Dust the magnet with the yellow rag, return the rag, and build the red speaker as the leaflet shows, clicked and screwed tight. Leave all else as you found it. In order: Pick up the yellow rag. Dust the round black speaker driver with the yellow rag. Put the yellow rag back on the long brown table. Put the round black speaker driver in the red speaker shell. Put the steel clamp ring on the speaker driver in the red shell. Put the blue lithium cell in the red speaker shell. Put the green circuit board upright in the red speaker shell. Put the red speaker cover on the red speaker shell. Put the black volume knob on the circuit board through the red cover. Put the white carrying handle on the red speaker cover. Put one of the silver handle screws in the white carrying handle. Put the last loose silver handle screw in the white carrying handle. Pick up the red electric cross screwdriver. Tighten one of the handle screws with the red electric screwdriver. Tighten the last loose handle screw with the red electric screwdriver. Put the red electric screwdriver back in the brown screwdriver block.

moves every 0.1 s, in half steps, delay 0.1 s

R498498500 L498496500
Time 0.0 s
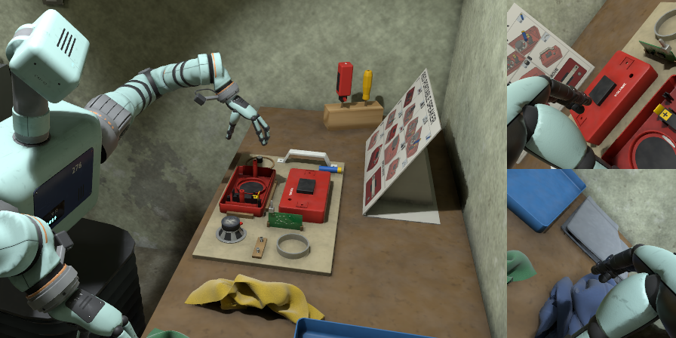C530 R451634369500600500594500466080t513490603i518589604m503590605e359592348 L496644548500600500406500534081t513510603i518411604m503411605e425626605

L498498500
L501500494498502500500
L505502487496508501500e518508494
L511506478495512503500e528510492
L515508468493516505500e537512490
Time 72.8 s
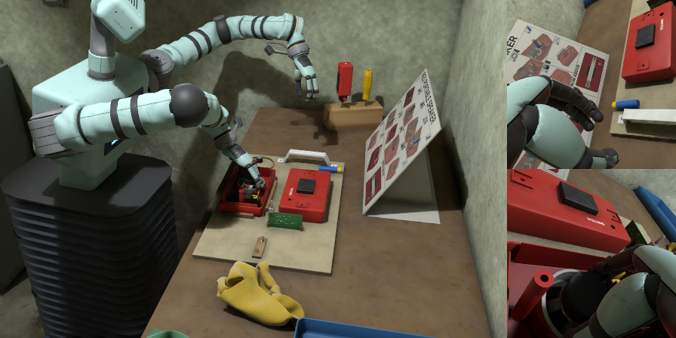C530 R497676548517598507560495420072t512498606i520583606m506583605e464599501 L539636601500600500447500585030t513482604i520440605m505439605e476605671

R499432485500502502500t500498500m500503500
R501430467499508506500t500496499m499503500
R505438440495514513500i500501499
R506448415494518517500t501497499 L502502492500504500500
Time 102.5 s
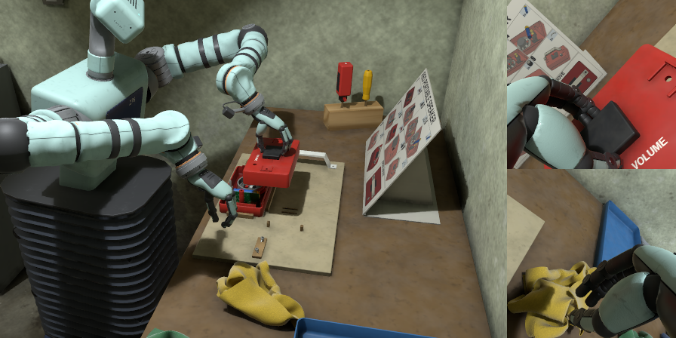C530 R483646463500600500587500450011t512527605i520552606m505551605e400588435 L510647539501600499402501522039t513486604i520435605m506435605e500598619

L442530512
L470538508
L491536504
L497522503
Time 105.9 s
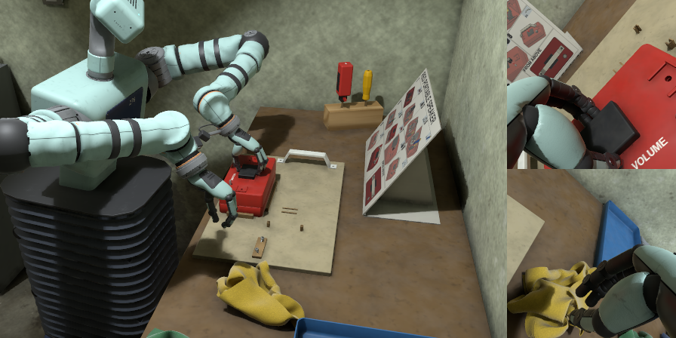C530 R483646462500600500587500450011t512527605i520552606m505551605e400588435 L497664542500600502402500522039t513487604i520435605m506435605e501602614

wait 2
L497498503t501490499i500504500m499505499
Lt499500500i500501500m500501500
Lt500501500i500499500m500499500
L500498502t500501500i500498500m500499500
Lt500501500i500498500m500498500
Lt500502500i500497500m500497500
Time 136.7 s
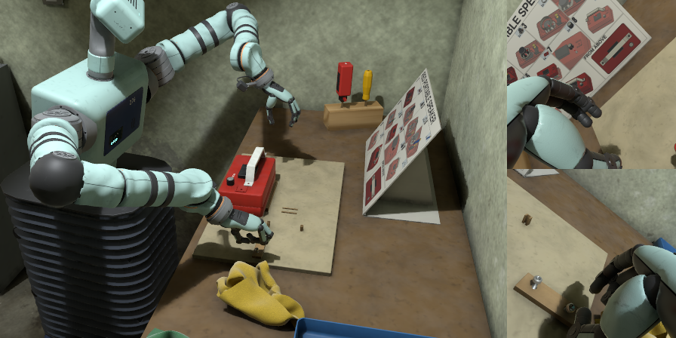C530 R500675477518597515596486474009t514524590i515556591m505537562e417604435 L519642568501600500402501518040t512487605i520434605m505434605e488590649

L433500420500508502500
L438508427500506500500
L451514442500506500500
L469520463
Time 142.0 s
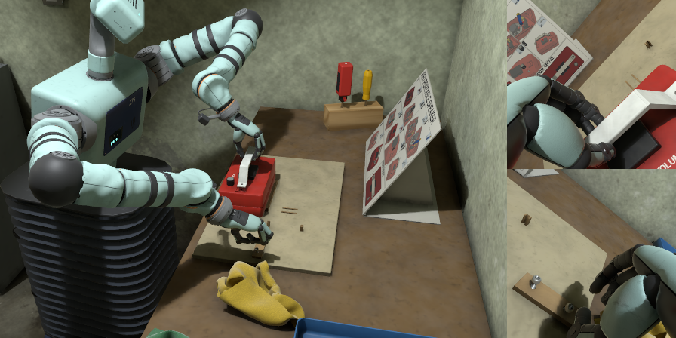C530 R500675477518597515596486474009t514524590i515556591m505537562e417603435 L497653542500600500402501521017t512476604i520446605m505446605e496587615

L491498504496504481500
L489500504498504479500
L491500504498502481500
L493498505499500485500
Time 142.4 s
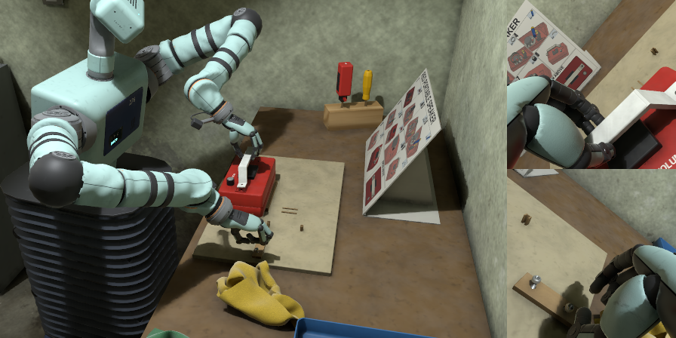C530 R500675477518597515596486474009t514524590i515556591m505537562e417603435 L496654542514599498404514523017t512476604i520446605m505446605e495586612

L495504503500500492500
L498506502
L497504497
L495502495
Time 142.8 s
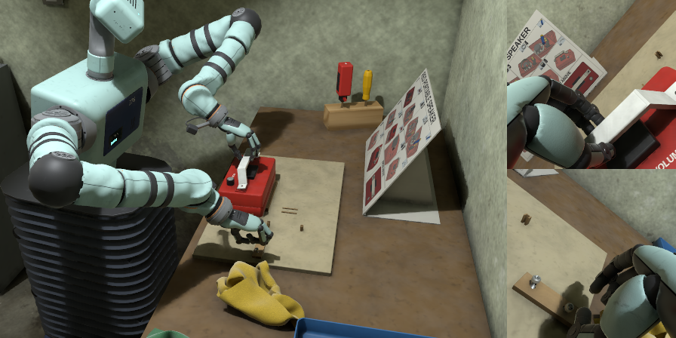C530 R500675477518597515596486474009t514524590i515556591m505537562e417603435 L496655542521598497405521523017t512476604i520446605m505446605e495585610

L496500499496500501500
L495500505494500501500
L492500507496500501500
L492500507499500504500
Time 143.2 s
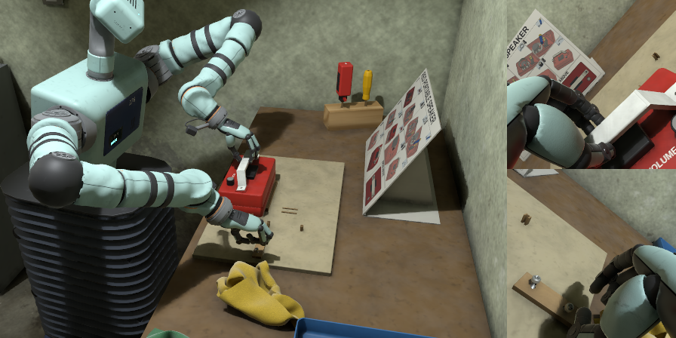C530 R500675477518597515596486474009t514524590i515556591m505537562e417603435 L495656542520598495405521523017t512476604i520446605m505446605e495586609

L499498504502500509500
L504498501503500515500t500483495
L506498499504500521500
L508500500504500521500
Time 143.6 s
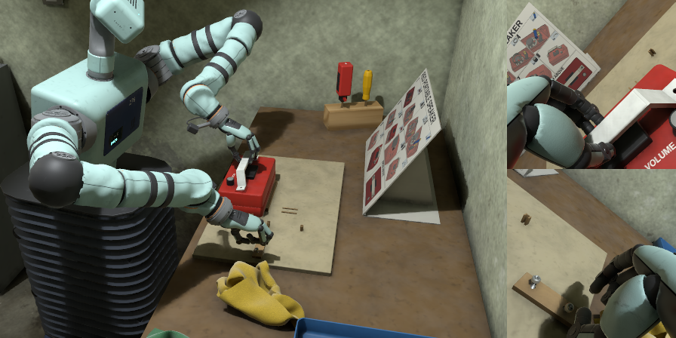C530 R500675477518597515596486474009t514524590i515556591m505537562e417603435 L495656542514599495404515523017t512476605i520446605m505446605e496587612

L508500502504500517500
L505498503503500513500
L502498502
hold
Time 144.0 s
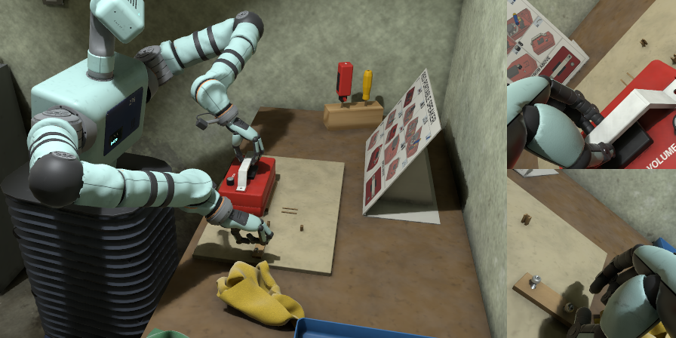C530 R500675477518597515596486474009t514524590i515556591m505537562e417603435 L497656542500600499403501523017t512476605i520446605m505446605e497589615

L498498502
hold
Lt500487496i500507498m500506498
Lt500496499i500502499m500502499
Lt500501500i500499500m500499500
Lt500501500i499499500m500499500
Lt500502500i500498500m500498500
Lt500502500i500498500m500498500
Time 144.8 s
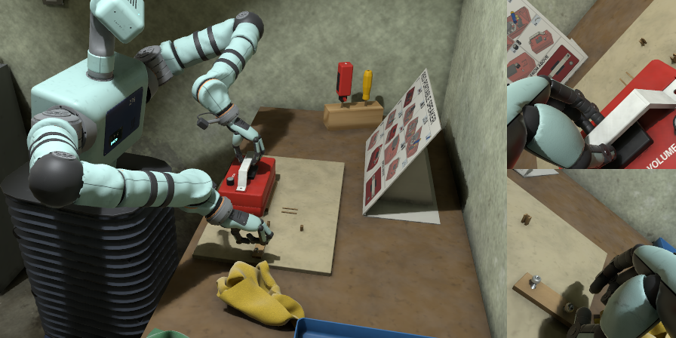C530 R500675477518597515596486474009t514524590i515556591m505537562e417603435 L497656542500600499403500523021t512478605i520445605m505445605e497589615

Lt500506500i500494500m500494500
Lt500509500i500490500m500490500
Lt501508500i500492500m500492500
hold
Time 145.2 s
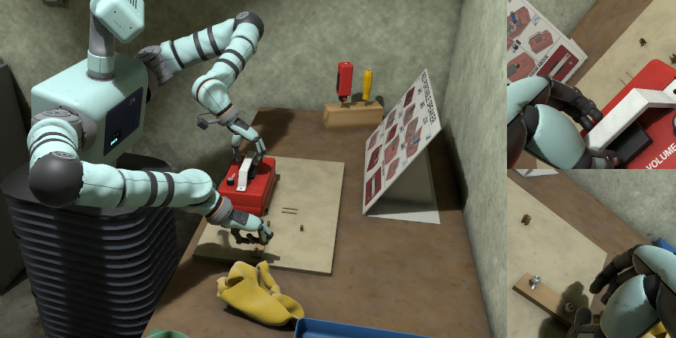C530 R500675477518597515596486474009t514524590i515556591m505537562e417603435 L497657542500600499403500523035t512485605i520437605m505437605e497589615

Lt501502500
hold
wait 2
R499508504 L498472502
R503516507 L501448504
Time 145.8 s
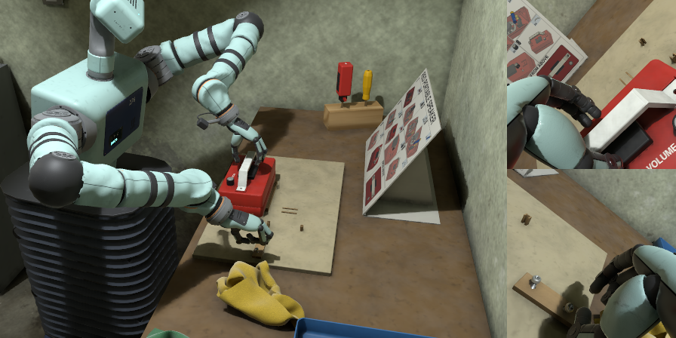C530 R500675477518597515596486474009t514524590i515556591m505537562e417603435 L497656542500600499403500523041t513488605i520434605m505434605e497589615

R503516507 L515448524
R501514506 L533460544500498500500
R501512506e513506505 L548474562500494500500
R503510505 L558488574500494500500
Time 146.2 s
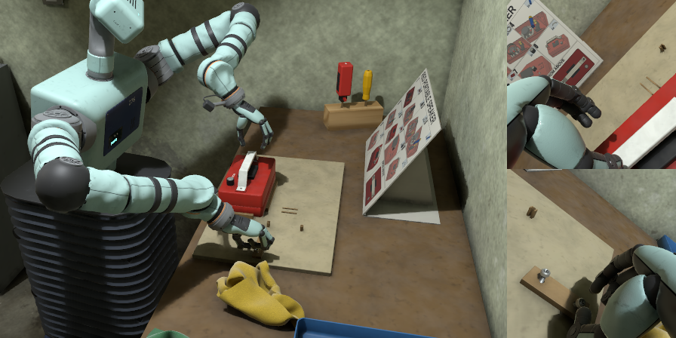C530 R501680478518597515596486474009t514524590i515556591m505537563e419606435 L502646548500600498402500522041t513488605i520434605m505434605e494585624

L563494579502494500500
L563494579502494498500
L561490579500494498500
L561490577500494500500
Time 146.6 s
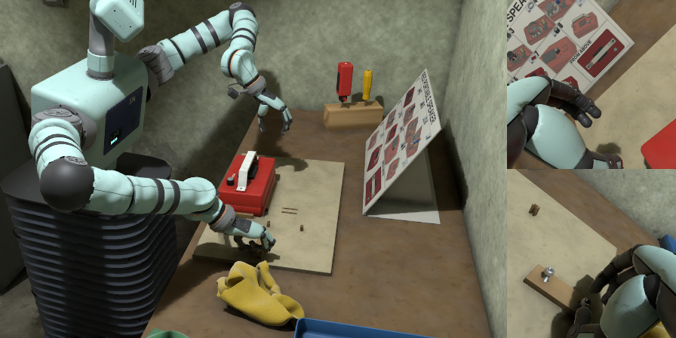C530 R502681478518597515596486474009t514524590i515556591m505537563e420607436 L516645565500600499401500517041t513488605i520434605m505434605e491589642

R498498502 L561492577502494500500m501500500
R498498502 L559492576502494498500
L554492571500494498500
L550492564500494498500
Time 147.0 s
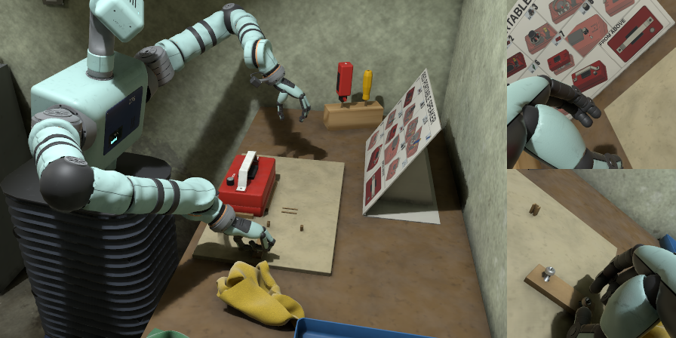C530 R501681478518597515596486474009t514524590i515556591m505537563e420607436 L530643582500600499401500513041t513488605i520434605m506434605e485592656

L537494549
L524494532500496500500
L511494515
hold
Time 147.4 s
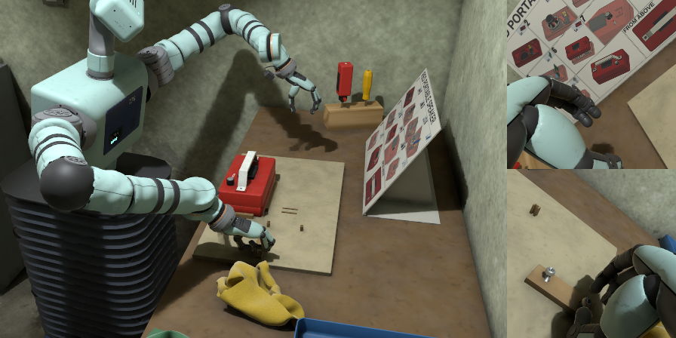C530 R501681478518597515596486474009t514524590i515556591m505537563e420607436 L538643592500600499400500510041t513488605i520434605m506434605e481594662

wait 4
L496496499
hold
hold
L498498500
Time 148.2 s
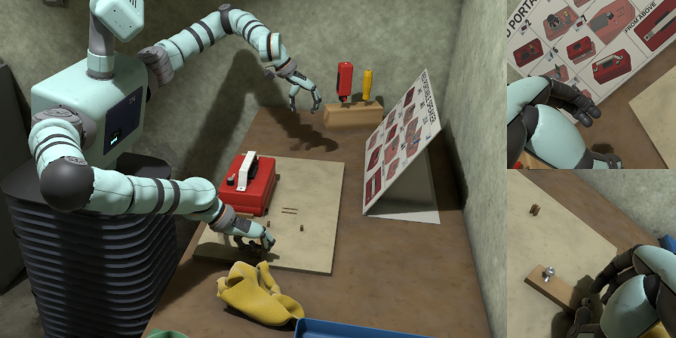C530 R501681478518597515596486474009t514524590i515556591m505537563e420607436 L538643592500600499400500509041t513488605i520434605m506434605e481594662

hold
Rt500504500i500495500
hold
Rt500504500
Ri500495500
hold
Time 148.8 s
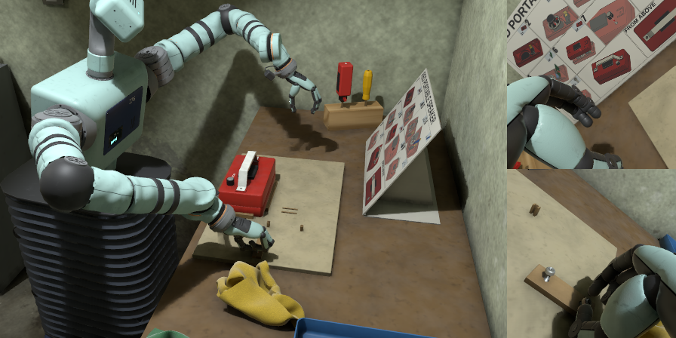C530 R501681478518597515596486474004t514527591i515551591m505537562e420607436 L538643592500600499400500509041t513488605i520434605m506434605e481594662

Rt500501500i500495500
Rt500502500i500495500
Rt500503500i500500499
Rt500501500i500501500
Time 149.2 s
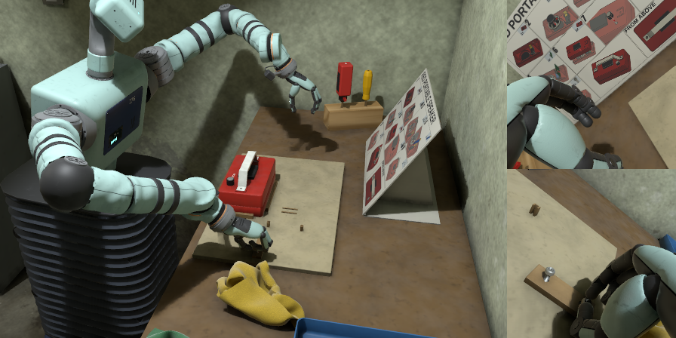C530 R502681478518597515596486474000t515529591i515547592m505537562e420607436 L538643592500600499400500509041t513488605i520434605m506434605e481594662

Rt501501499i501497499m500500499
Rt501502498i501494498m500500497
hold
Rt500503499m500500497
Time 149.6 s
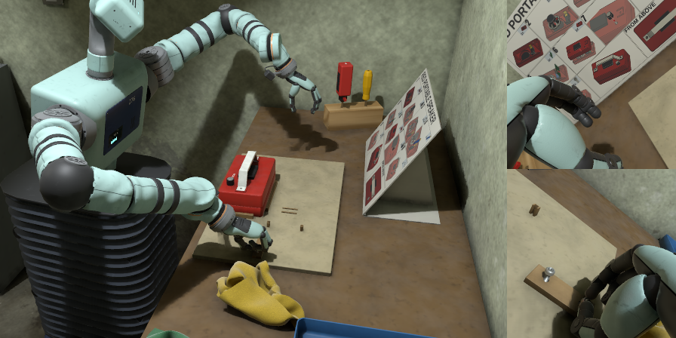C530 R501681478518597515596486474000t515530590i516547592m505537561e420606436 L538643592500600499400500509041t513488605i520434605m506434605e481594662

Rm500500497
hold
Rm500500497
hold
R498494500
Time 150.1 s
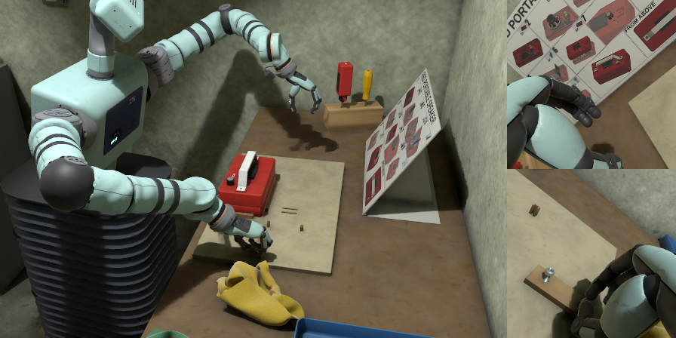C530 R502681478518597515596486474000t515530590i515547592m505537556e420606436 L538643592500600499400500509041t513488605i520434605m506434605e481594662

R498486500m500501498
R498474500
R496464499
R497448514500500502500
